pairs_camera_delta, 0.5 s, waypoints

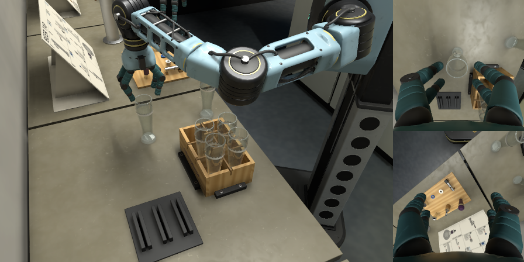R -74 -403 1052, 0 74 67, -21 66 -73, 112, tips 19 -66 131, 19 66 131, -19 66 131, -19 -66 131. L -148 -113 877, 1 74 67, 93 -26 27, 54, tips 19 35 131, 19 -35 131, -19 -35 131, -19 35 131. Camera 1486, 0 -74 -67

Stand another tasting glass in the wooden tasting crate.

R: position x=+0 y=+0 z=+0 | L: position x=-2 y=+24 z=+21 rotation rx=+0.1 ry=+0.1 rz=-0.1 grip=-10 thumb thumb_x=-1 thumb_y=-5 thumb_z=+0 index index_x=+0 index_y=+5 index_z=+1 middle middle_x=+0 middle_y=+5 middle_z=+0 ring ring_x=+0 ring_y=-5 ring_z=+0
